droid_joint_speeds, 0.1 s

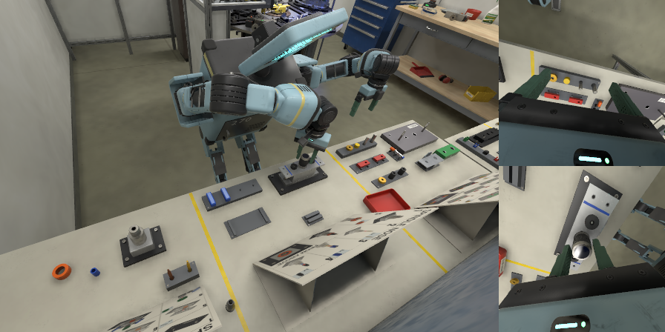R joints 155 0 -108 96 -56 71 138, 407 68 116, 0 0 -100, -80 -60 0, 40. L joints 130 98 -70 128 109 -114 35, 300 454 161, 0 -1 -100, -1 100 -1, 110. Torso joints 357. Base. Camera 844 -456 734, -57 37 -73, 46 88 8

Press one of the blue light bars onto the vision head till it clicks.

[0.00, 0.00, 0.00, 0.00, 0.00, 0.00, 0.00, 0.57, 0.00, 0.00, 0.00, 0.00, 0.00, 0.00, 0.00, 0.00, 0.000, 0.000, 0.000, 0.00]
